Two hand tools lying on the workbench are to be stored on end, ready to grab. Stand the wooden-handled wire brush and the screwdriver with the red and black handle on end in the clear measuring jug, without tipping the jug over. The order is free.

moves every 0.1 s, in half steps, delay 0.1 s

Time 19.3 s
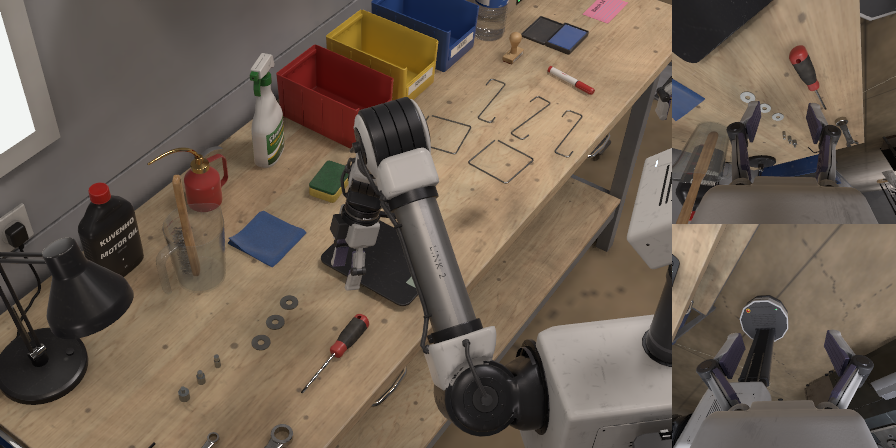C545 R654762587500600500599500515096e665691510 L504832556480596483537492407059e522717517

L529550474492436524500
L525558476492446520500
L518556479496464512500
L509548484498480505500
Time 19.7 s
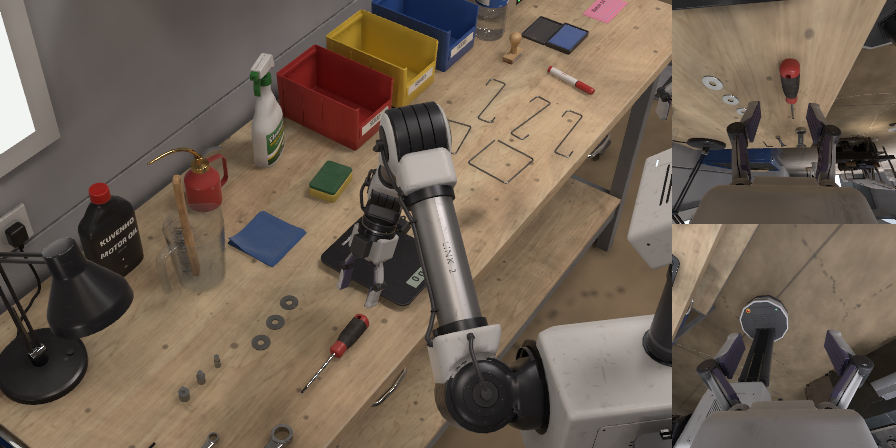C545 R654762587500600500599500515096e665691510 L510842551474591467577499436059e530726525

L503528490
L500512496500498500500
L501500497
hold
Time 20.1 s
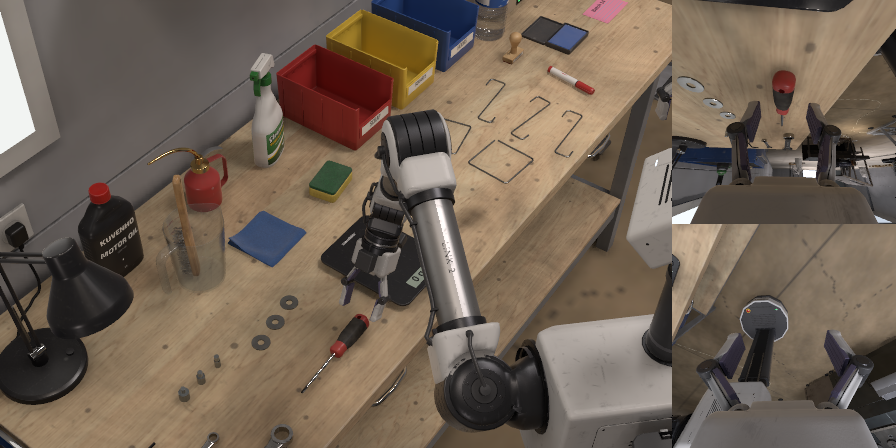C545 R654762587500600500599500515096e665691509 L511849549475590464582500443059e531732529

hold
L496516495
L493534492
L491544488
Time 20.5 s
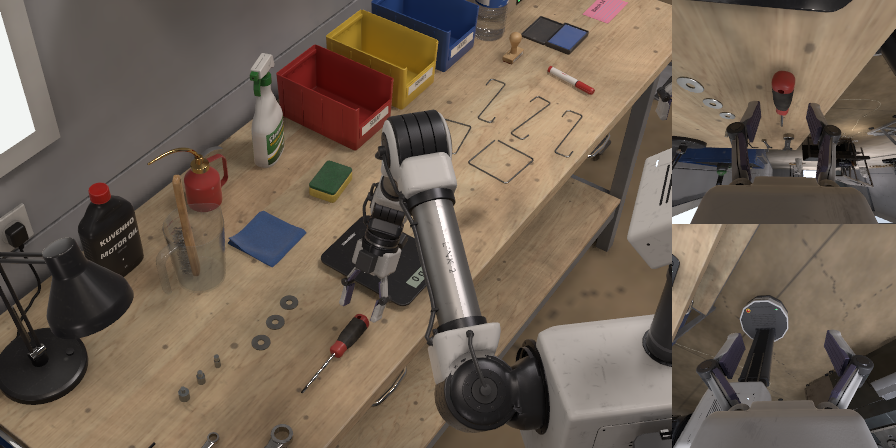C545 R654762587500600500599500515096e665691510 L511849549475590464582500443059e530732529

L494542489
L497534491
L498526494
hold
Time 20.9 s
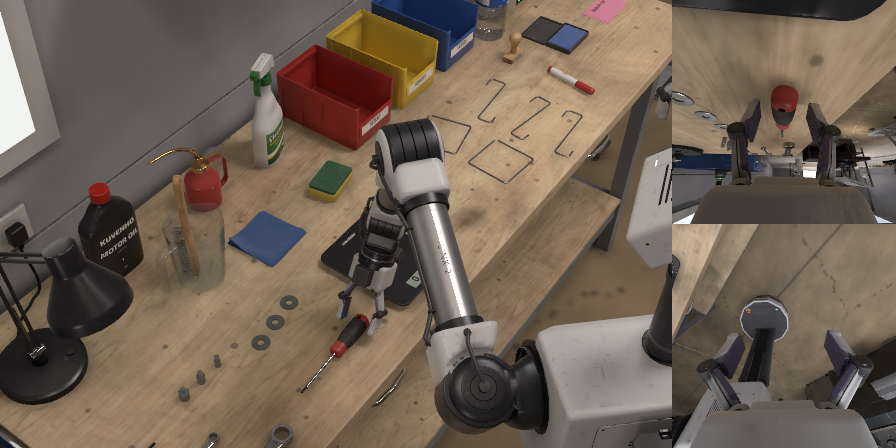C545 R654762587500600500599500515096e665691510 L510858548475590464582500443059e529739531

L500504496
hold
hold
hold
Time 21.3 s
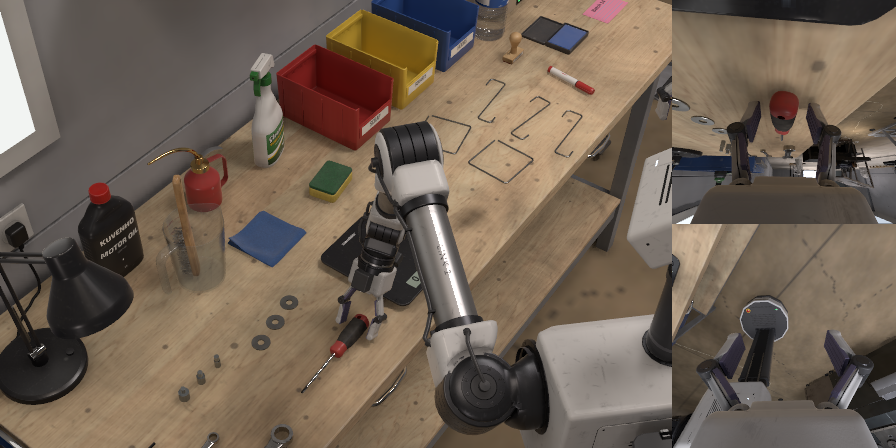C545 R654762587500600500599500515096e665691509 L509860547475590464582500443059e528740532

hold
hold
L499498498
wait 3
L500498500500500500460
L500498500500500500460
L501498497500500500460
L501498497500500500460
